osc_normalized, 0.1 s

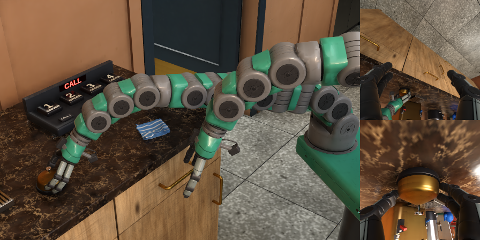R 1021 -203 31, 65 1 -76, -1 100 0, 78, tips 0 -51 146, 12 46 147, -12 42 146. L 679 61 151, 35 -15 -93, 39 92 0, 112, tips 0 65 146, 12 -64 147, -12 -64 147. Camera 991 961 907, -26 -81 -53, -95 31 -1

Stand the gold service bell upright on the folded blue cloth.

[0.000, 0.000, 0.000, 0.000, 0.000, 0.000, 0.07, 0.000, 0.032, 0.000, 0.000, -0.013, 0.001, 0.000, -0.016, -0.005, 0.000, 0.000, 0.000, 0.000, 0.000, 0.000, -0.78, 0.000, 0.000, 0.000, 0.000, 0.000, 0.000, 0.000, 0.000, 0.000]
